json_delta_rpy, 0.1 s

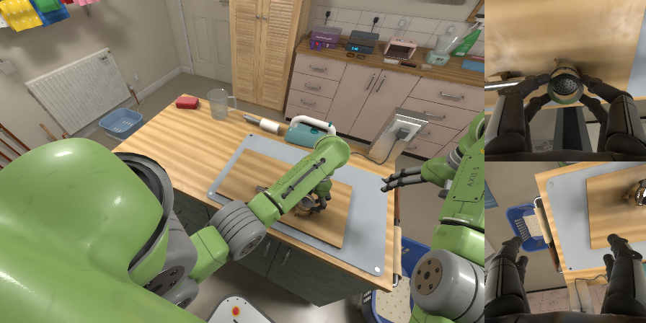R 610 -169 235, 1 1 -100, 0 100 1, 126, tips 18 -74 147, 18 74 147, -18 74 147, -18 -74 147. L 520 76 93, 0 0 -100, 2 -100 0, 44, tips 19 30 146, 18 -30 146, -18 -30 146, -18 31 146. Base. Camera 97 46 727, 52 39 -76, 60 -80 0

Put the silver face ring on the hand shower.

{"left": {"position": {"x": 0.0, "y": 0.5, "z": -1.8}, "rotation": {"roll": 0.0, "pitch": 0.0, "yaw": 2.0}, "grip": 0.23}}
